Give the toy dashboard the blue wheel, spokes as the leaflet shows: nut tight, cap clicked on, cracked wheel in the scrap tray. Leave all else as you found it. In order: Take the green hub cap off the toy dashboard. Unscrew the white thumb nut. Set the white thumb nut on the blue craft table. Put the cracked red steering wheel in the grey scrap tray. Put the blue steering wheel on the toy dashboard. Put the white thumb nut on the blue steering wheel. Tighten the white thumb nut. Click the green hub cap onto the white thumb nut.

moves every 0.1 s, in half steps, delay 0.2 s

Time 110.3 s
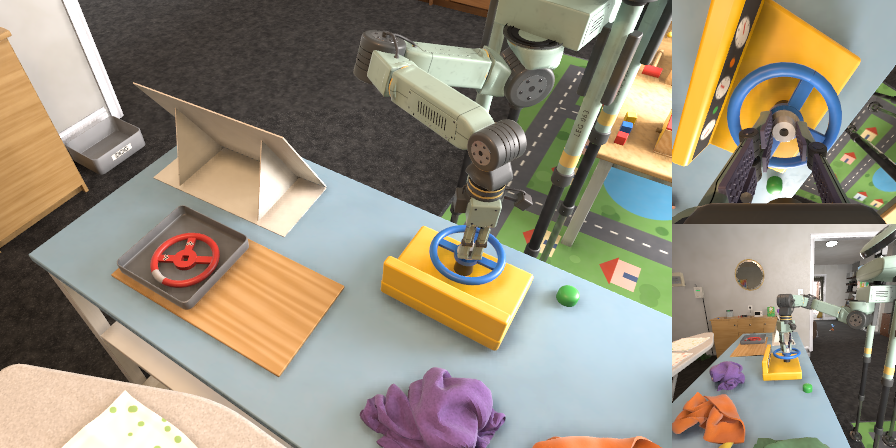C548 R562690414500600500520500598028e519634493

R499500502500620500500e502490501
R499500502500622500500e500496500
R499500502500620500500e498504499
R499500502500618500500e500502500
R499500502500620500500e500498500
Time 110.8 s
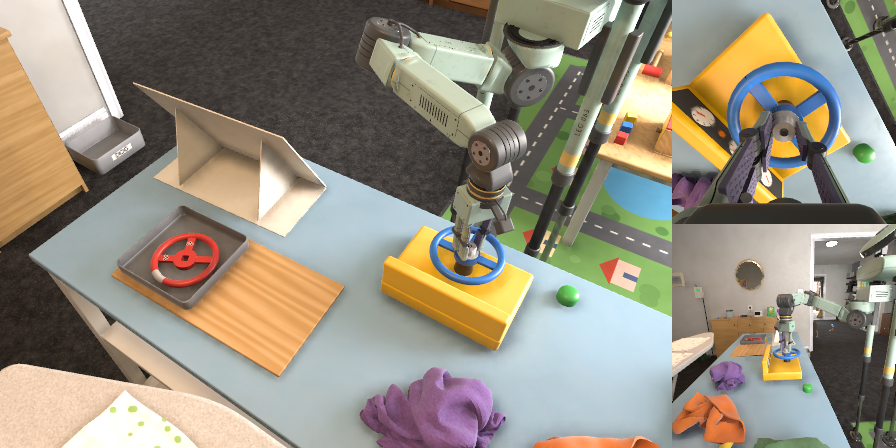C548 R562690414500600500597500524028e520628494

R501500503500618500500e498504499
R501500503500616500500
R501500503501618498500e500504500
R501500503501618498500e500504500
R501500503500618500500e498508499
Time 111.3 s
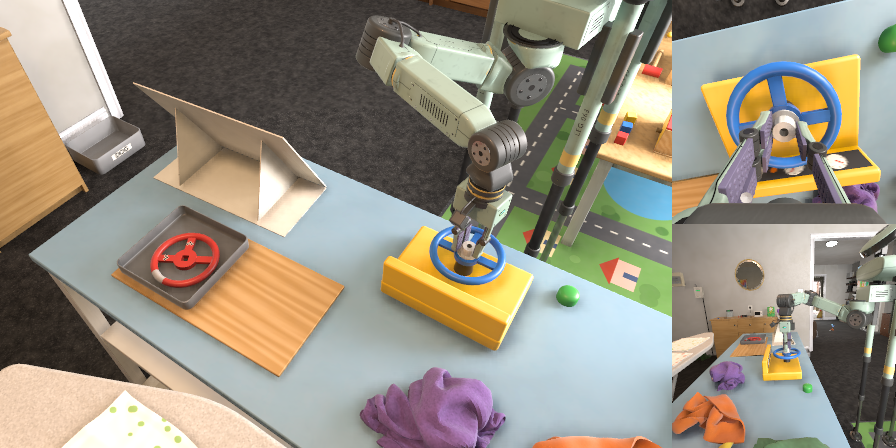C548 R562690414499600500564500423028e520627494

R502500501500618500500e498502499
R502500501500618500500
R500500500500618500500
R500500500500590500500
R500500500500546500500
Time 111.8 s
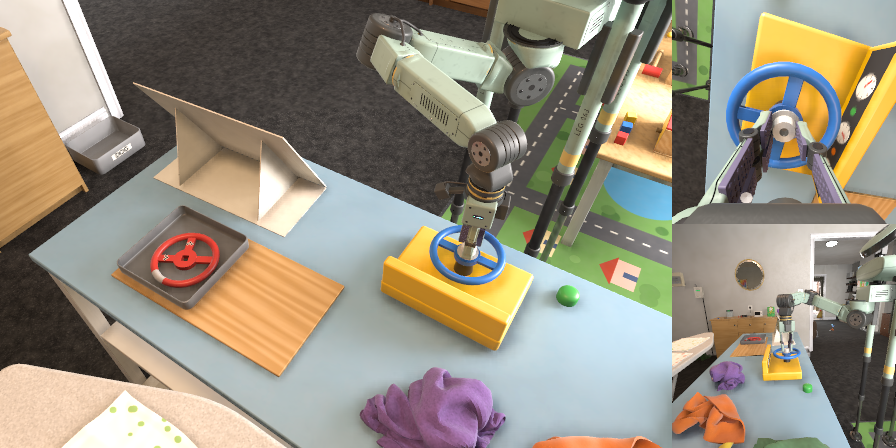C548 R562690414500600500468500405028e521626494

hold
hold
R500500500500500500514
R500500500500500500512
hold
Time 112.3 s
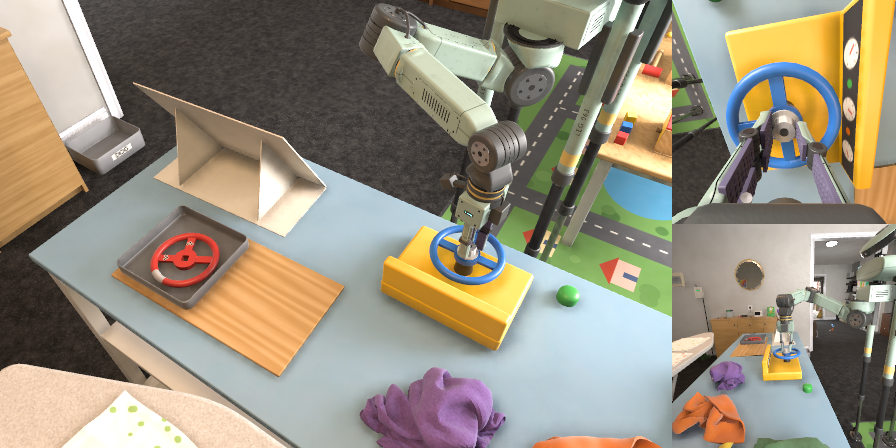C548 R562690414500600500433500426028e523622495

hold
hold
hold
R500500500500492500500
R500500500500450500500e491526500
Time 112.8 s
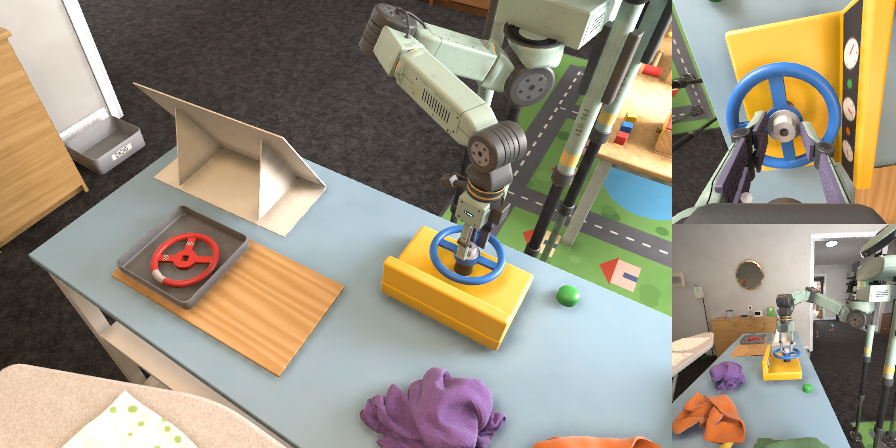C548 R562690414500600500433500426040e523622495

R500500500500406500500
R500500500501388498500
R500500500500382500500
R502500501500382500500
R500500500500378500500
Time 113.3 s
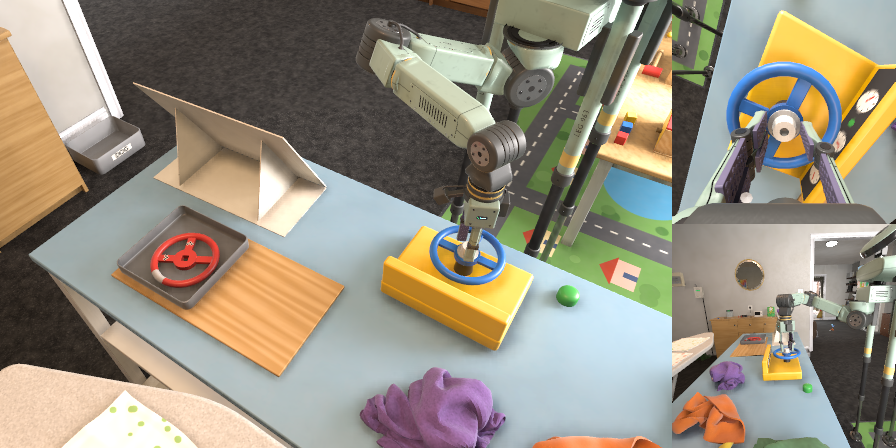C548 R562690414500600500485500401040e520629494

R500500500500382500500
R500502500500382500500e491538492
R500500500500380500500
R500500500500382500500
R500500500500382500500
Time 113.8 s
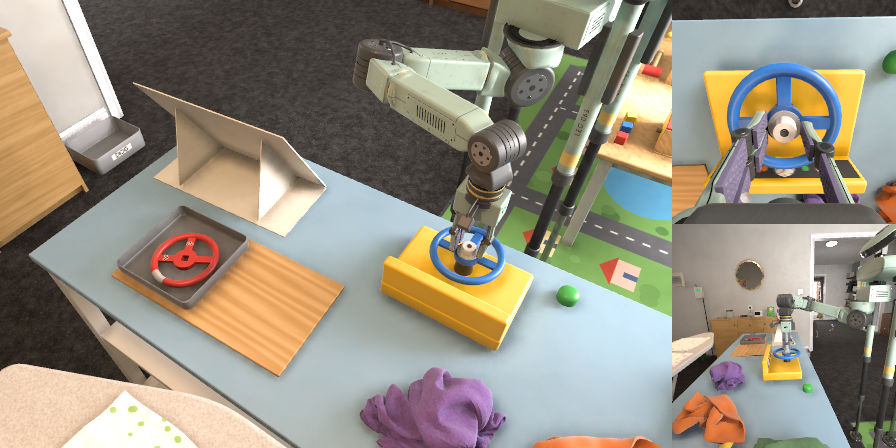C548 R562690414500600500588500453040e518638492

R500500500500382500500e499508497
R500500500500382500500e502496501
R500500500500380500500
R500500500500380500500e500504500
R500500500500380500500e501490503
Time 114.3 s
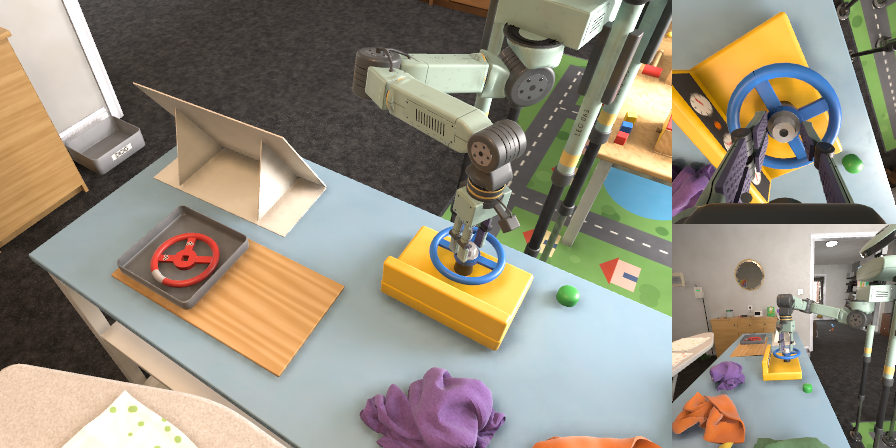C548 R562690414500600500581500558040e517642492

R500500500500380500500
R500500500500380500500
R501502498500382500500e500494500
R500500500500382500500
R499498502500380500500
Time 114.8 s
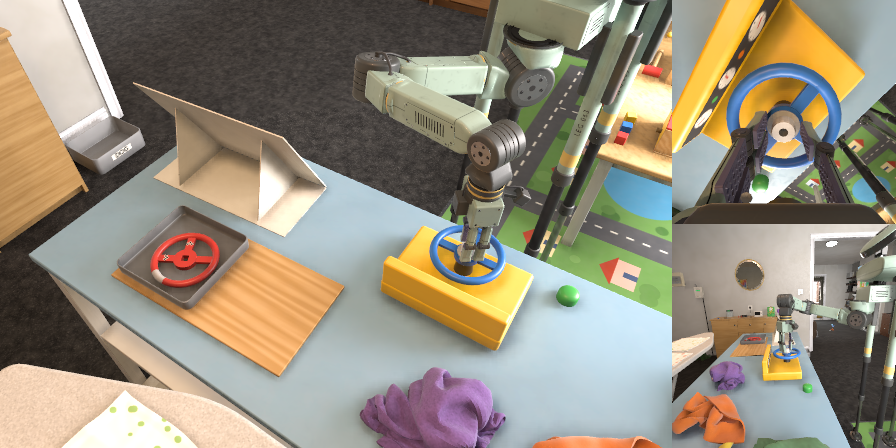C548 R562690414500600500482500598040e517644491

R500502500500390500479e501490503
R501500498500432500500e503470506
R500498500
R500500500500496500500
hold
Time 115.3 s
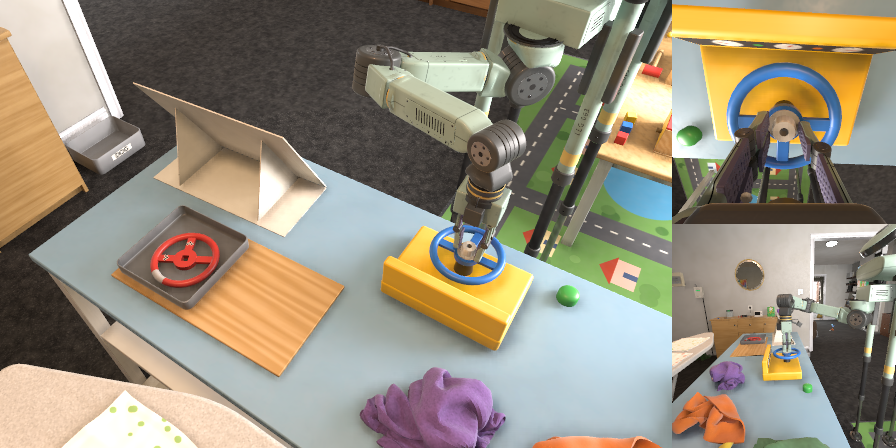C548 R562690414500600500414500551035e517641492

hold
R500500500500508500500
R500500500500550500500
R500500500500596500500
R498500499500614500500
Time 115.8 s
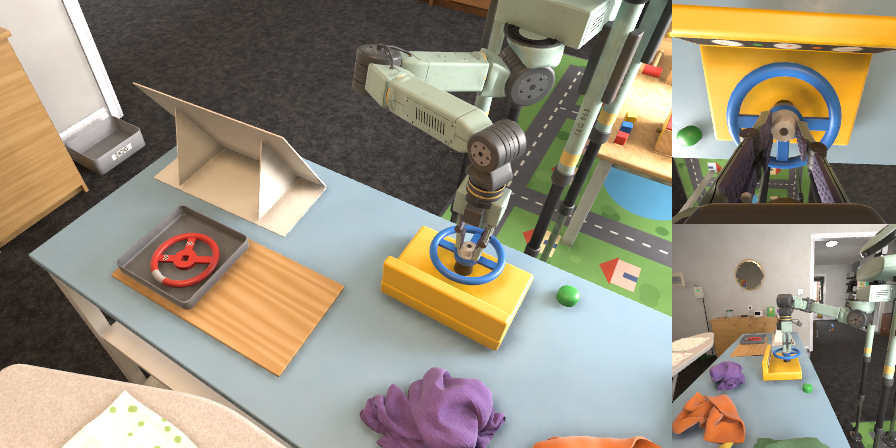C548 R562690414500600500417500556028e517641492

R498500499500620500500
R498500499500618500500
R498500499499620502500
R498500499499620502500
R497500501500618500500e503488502
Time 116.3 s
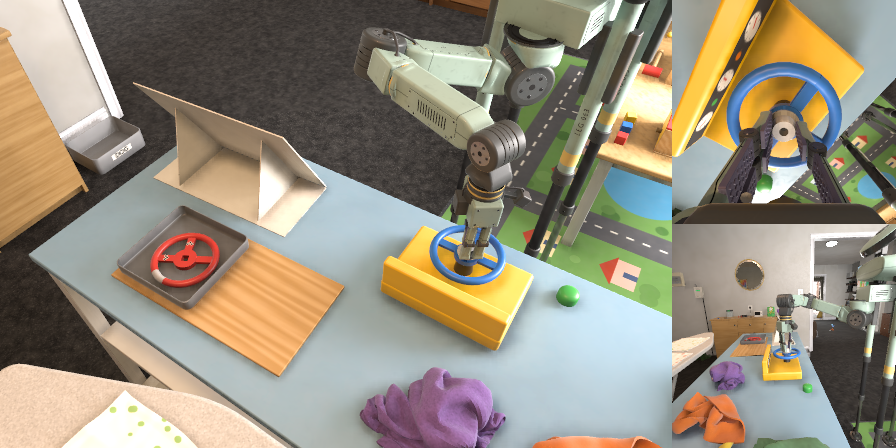C548 R562690414501600500510500600028e519633493

R497500501500620500500e502496501
R499500502500618500500e500502500
R499500502502620501500e501502498
R499500502502620501500
R499500502500620500500e500500500
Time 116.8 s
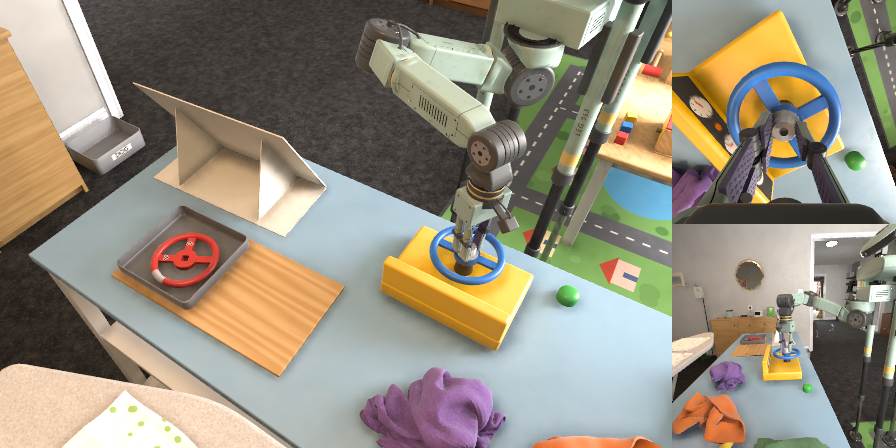C548 R562690414500600499594500535028e520629494

R499500502500622500500
R499500502500620500500e499504497
R499500502500618500500e498506499
R499500502501620498500e500504500
R499500502501620498500e500502500
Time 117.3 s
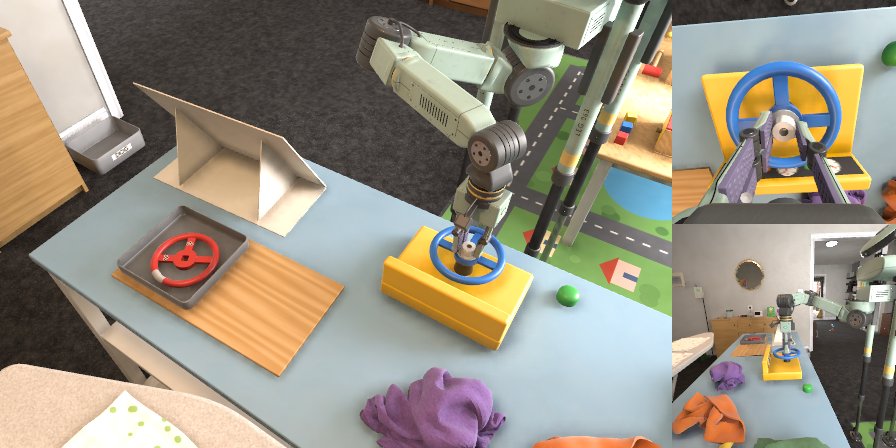C548 R562690414500600500572500431028e520628494

R501500503500618500500e502496501
R501500503500620500500e498504499
R502500501500618500500
R502500501500612500500e508480502
R500500500501570498500
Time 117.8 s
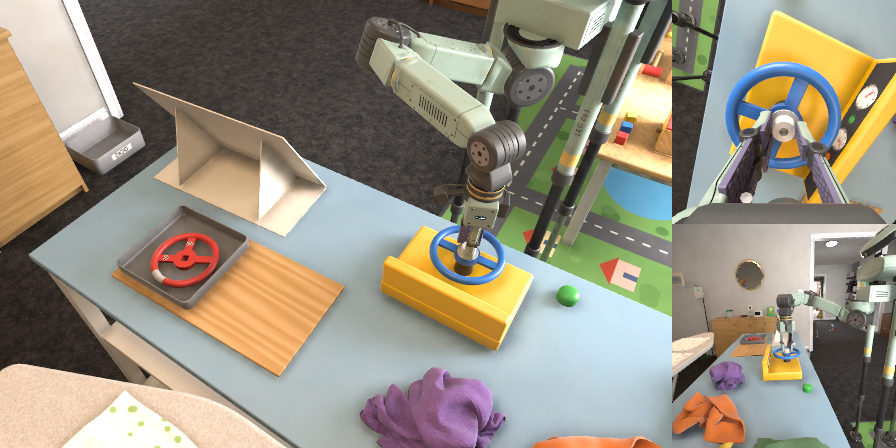C548 R562690414500600500469500405028e520628494

R500500500501524498500
R500500500500504500500
hold
R502500501500500500514
R502500501500500500512
hold
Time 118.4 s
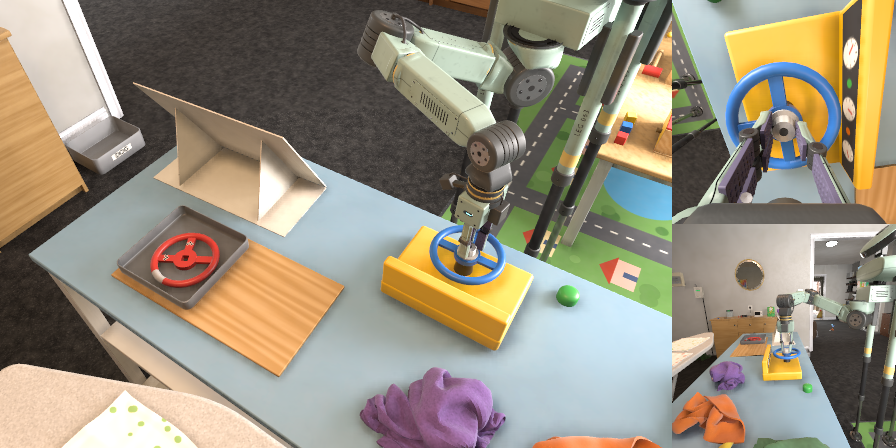C548 R562690414500600500432500426028e521625495

hold
R498500499500492500500
R498500499500452500500
R500500500500408500500
R500500500500390500500
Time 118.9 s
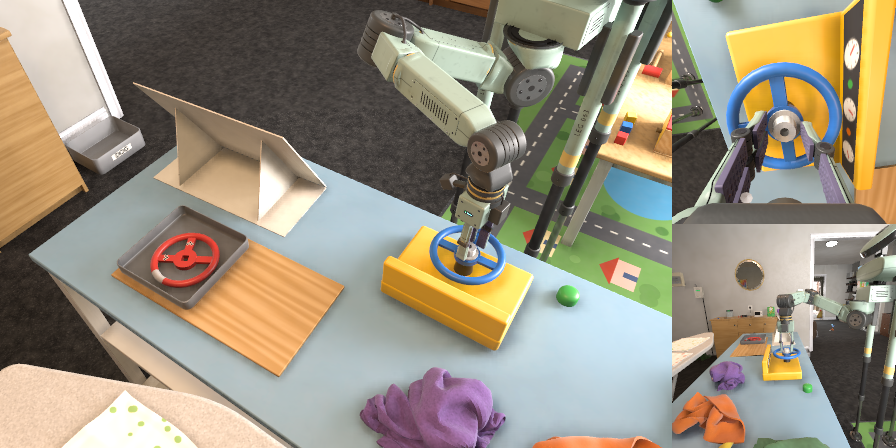C548 R562690414500600500434500425040e521625495

R500500500500386500500
R500502500500386500500
R500500500500386500500e491538491
R500500500500388500500
R500500500500386500500
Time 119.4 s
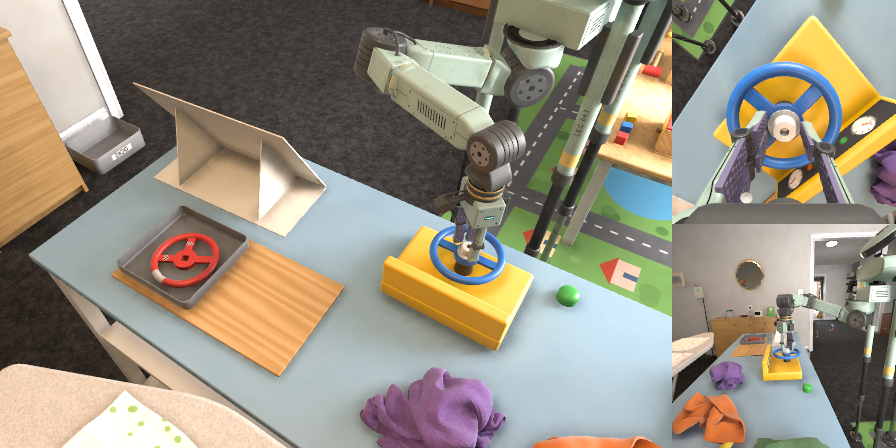C548 R562690414500600500527500404040e519634493

R500500500499384502500
R502500501500384500500
R503502499500386500500
R500502500500388500500e500498500
R500500500500386500500
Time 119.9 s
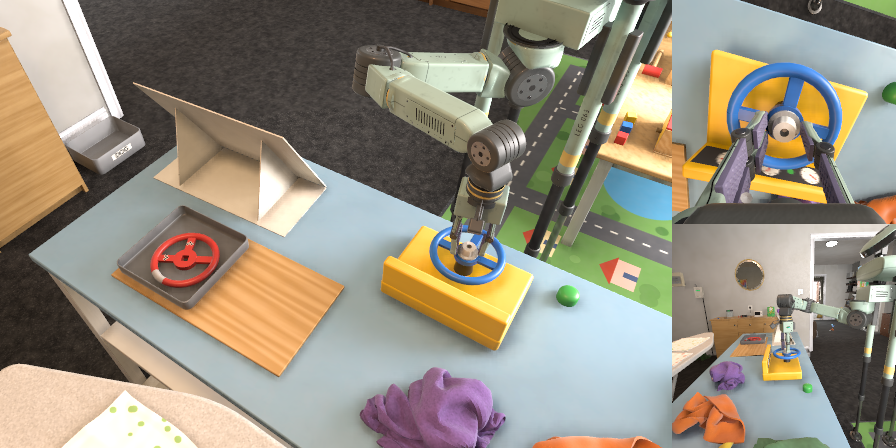C548 R562690414500600500598500478040e517642492

R500498500500386500500
R500500500500384500500e502498501
R498500499500384500500e503486504
R500500500500384500500
R500500500500386500500e499508497
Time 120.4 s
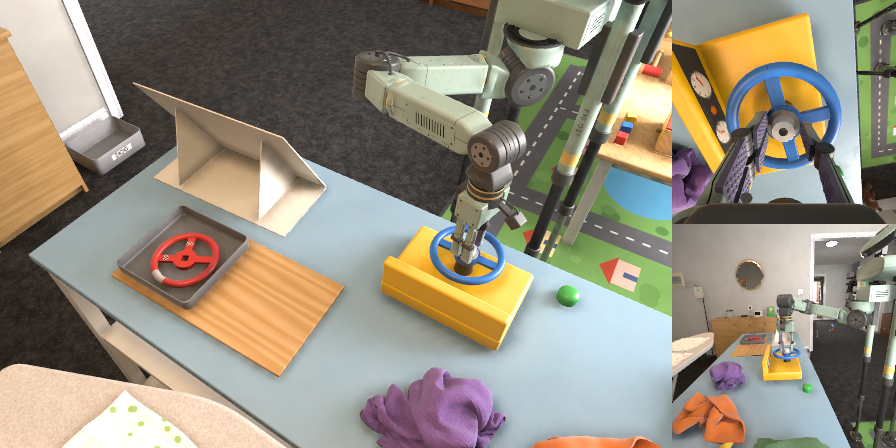C548 R562690414500600500566500575040e517643491

R500502500500386500500e501492503
R500500500500386500500
R500500500500388500500
R500500500500386500500e499494502
R500500500500384500500e500484504
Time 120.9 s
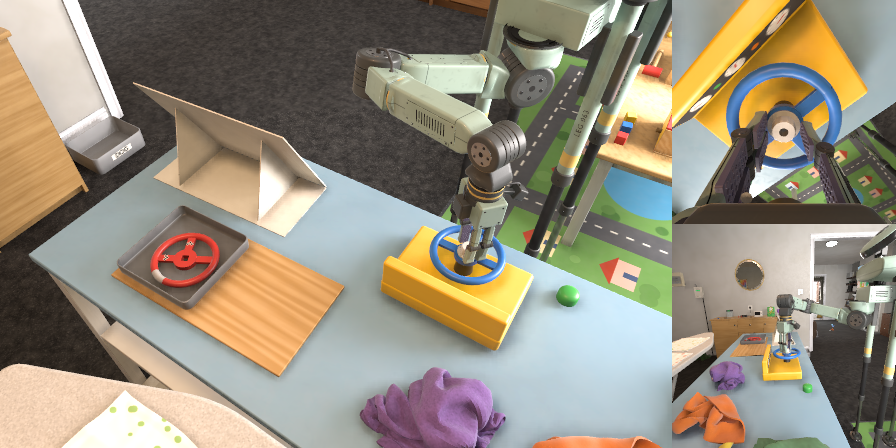C548 R562690414500600500464500593040e517643491

R499498502500386500500
R500500500500386500500
R500500500500392500479
R500500500500432500500
hold
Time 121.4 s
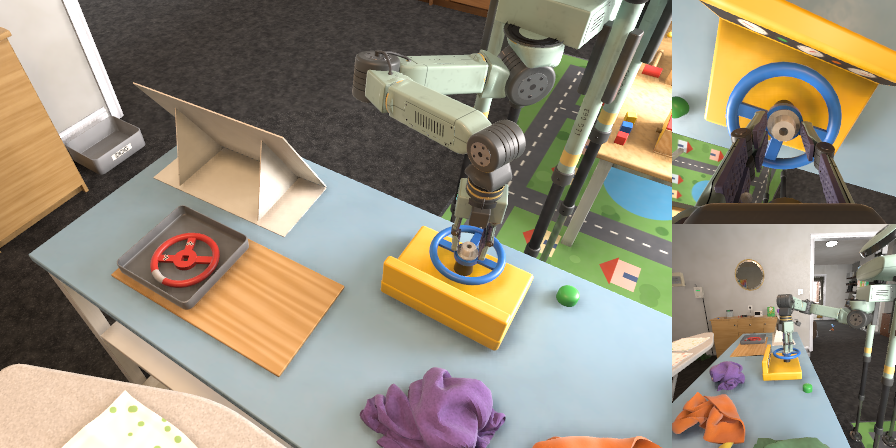C548 R562690414500600500401500513040e517645491

hold
R500500500500500500500
hold
hold
hold
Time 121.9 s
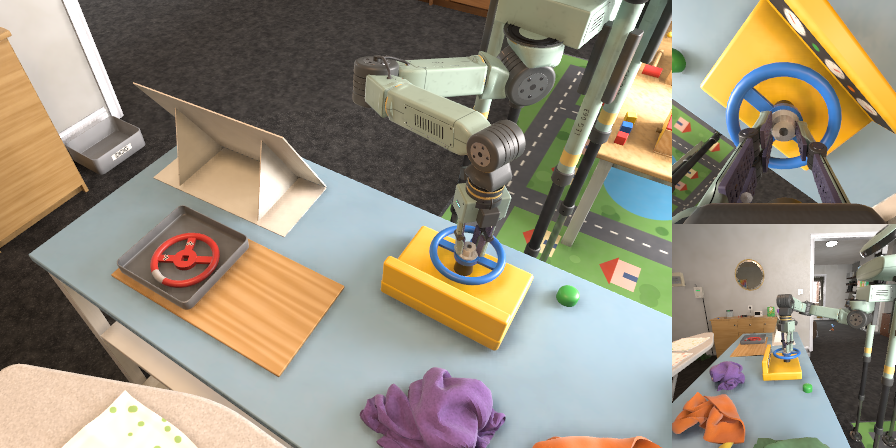C548 R562690414500600500402500482028e517646491

R500500500500548500500
R500500500500598500500
R500500500500616500500
R500500500500616500500
R500500500500618500500
R500500500500616500500
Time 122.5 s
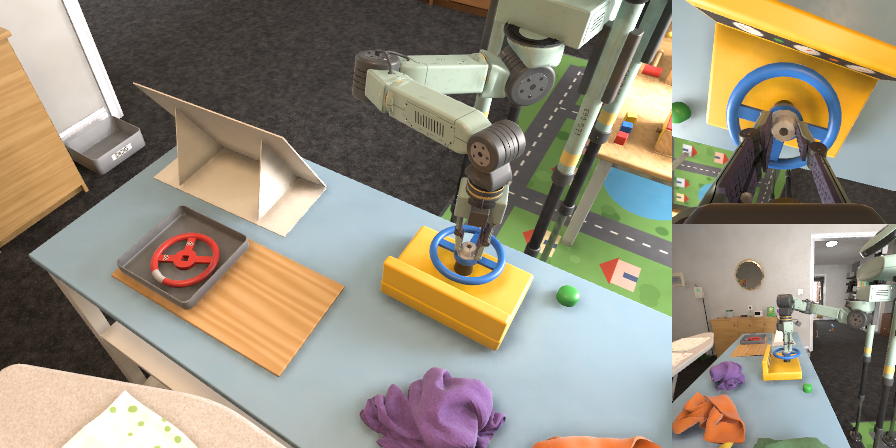C548 R562690414500600500408500538028e517643492

R500500500500614500500
R498500499500616500500
R498500499500616500500
R498500499500616500500
R498500499500614500500
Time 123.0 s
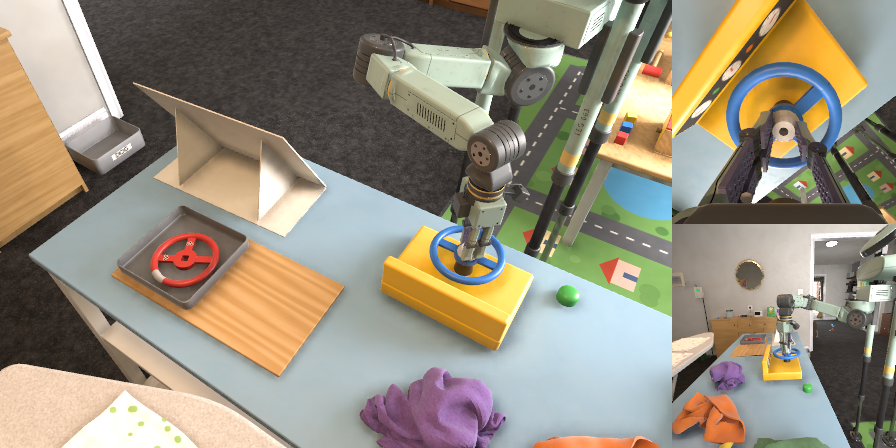C548 R562690414500600500481500598028e518635493

R497500501502618501500e506482501
R497500501502618501500e503496499
R499500502500614500500
R499502502500614500500e500500500
R499502502502614501500e499502497
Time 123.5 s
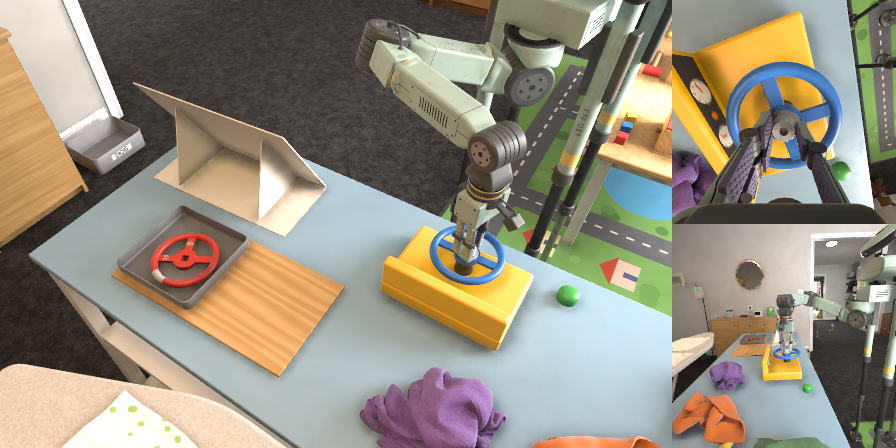C548 R562690414500600500585500552028e520629494

R499502502502616501500e499508497
R499500502500616500500e500504500
R499500502500618500500e500502500
R499500502500616500500e498502499
R499500502501614498500
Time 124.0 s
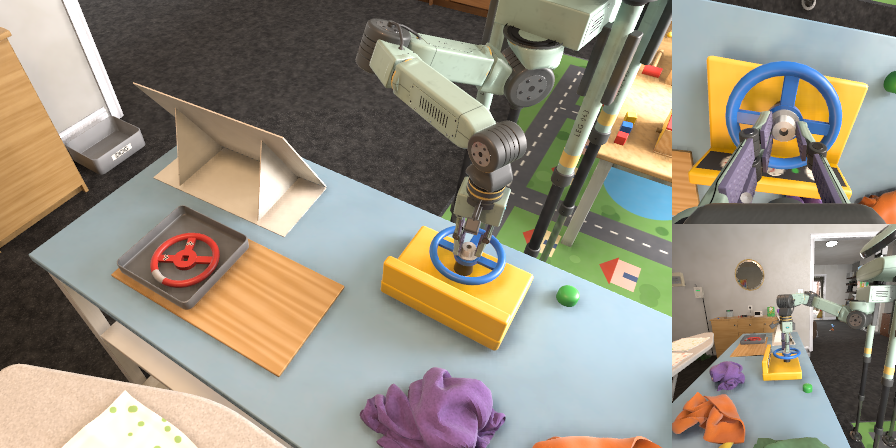C548 R562690414500600500591500459028e520629494

R499502502501612498500e498502499
R499500502500594500500e497510498
R499500502502566501500
R500500500500536500500
hold
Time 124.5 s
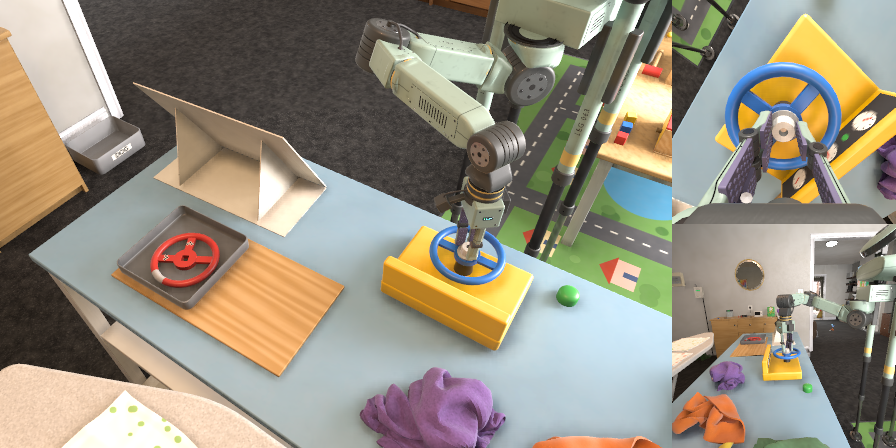C548 R562690414500600500509500400028e520629494

R502500501
hold
R502500501500500500519
hold
hold
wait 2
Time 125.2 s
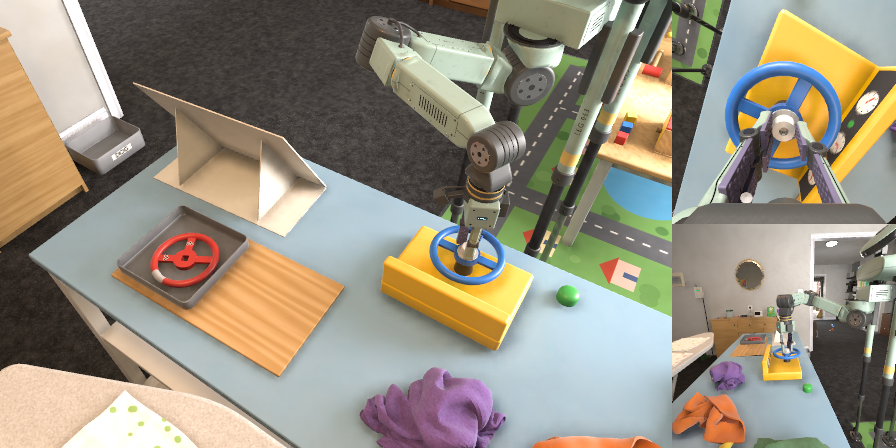C548 R562690414500600500487500401027e520628494

hold
hold
hold
R500498500
R500484500
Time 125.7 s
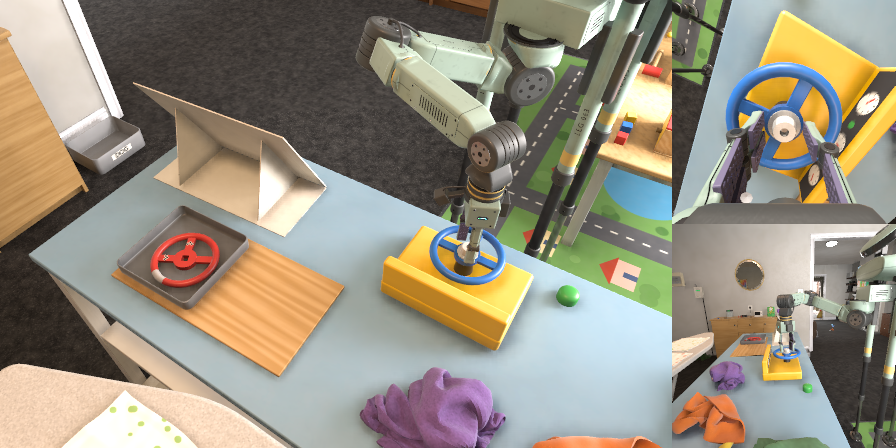C548 R562690414500600500487500401046e520628494

R505468498500500500516
R531458494500496500500e511488481
R562460487502492501500e511510451
R590480479502488501500
R608500476500486500500e528504422
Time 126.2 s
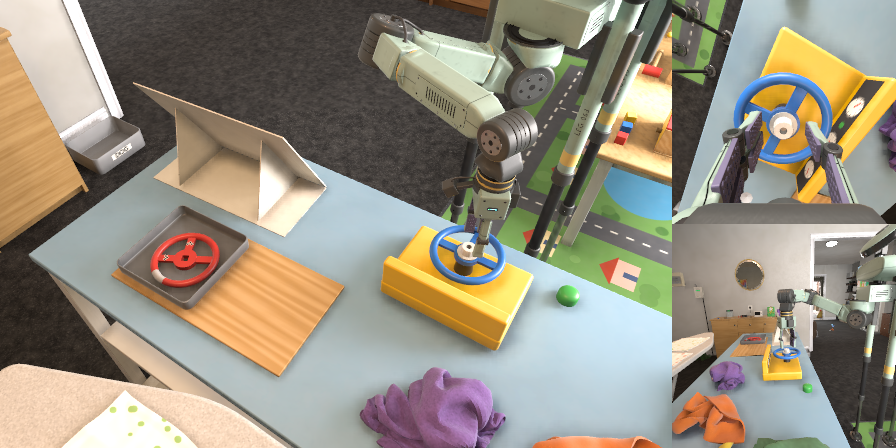C548 R567683413500600500489500401055e521626493

R617508476500484500500
R617512476501486498500
R614512477501486498500
R613516479498486499500
R593538481498488499500
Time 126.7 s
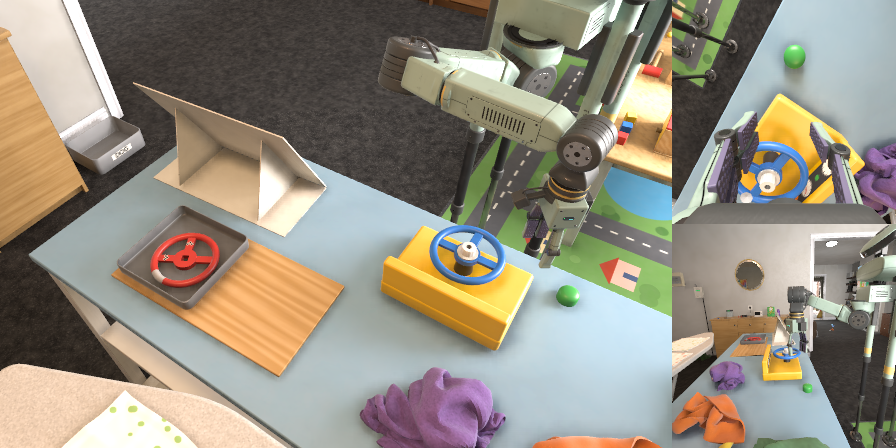C548 R596683407500600501502501400062e530626472

R574564487498490499500
R538576494e515540465
R512576500499498497500
R497556501
R497534501
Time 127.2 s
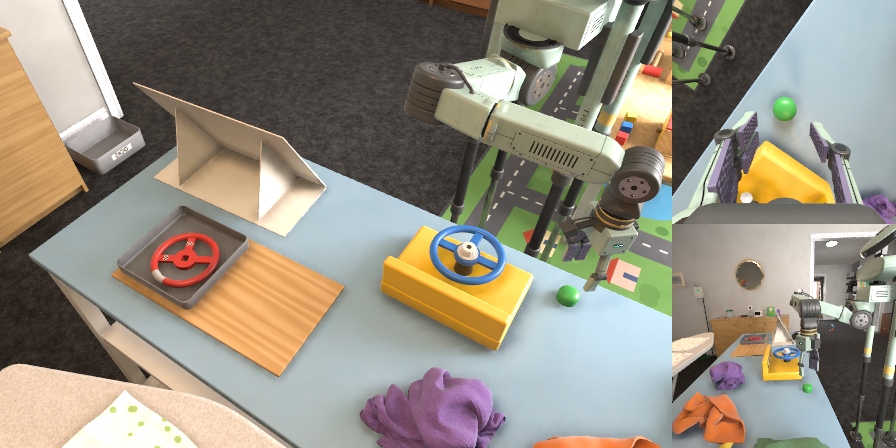C548 R616698403499600500511500401063e542630454

R500516500500500500500
hold
hold
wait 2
R498514499
R498528499
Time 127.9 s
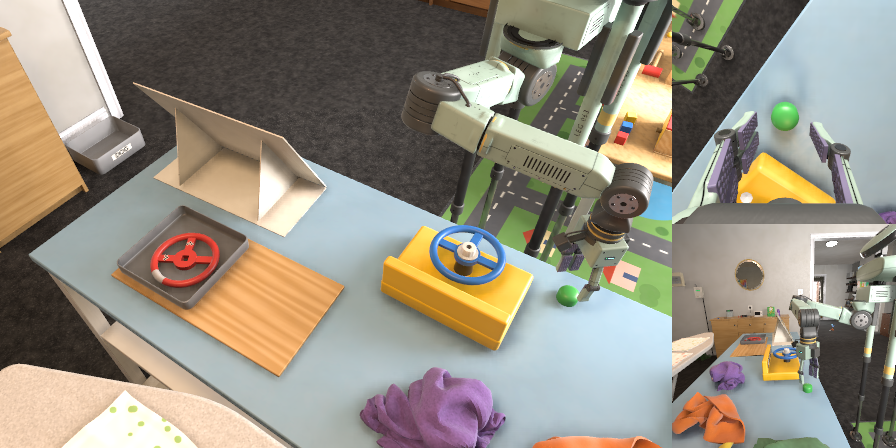C548 R615704403500600500511500401063e541635453

R501540498
R502544501
R500536500
R499526502
R500512500
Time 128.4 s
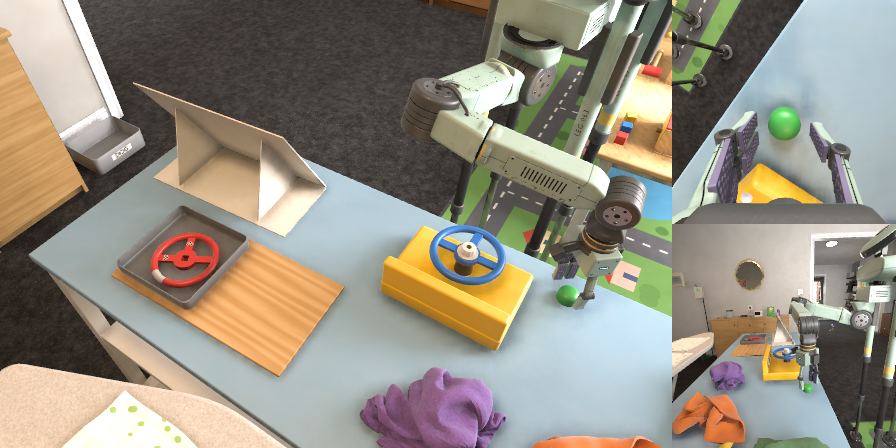C548 R615711403500600501511501401062e541638452

hold
hold
R500500500500500500470
hold
hold
hold
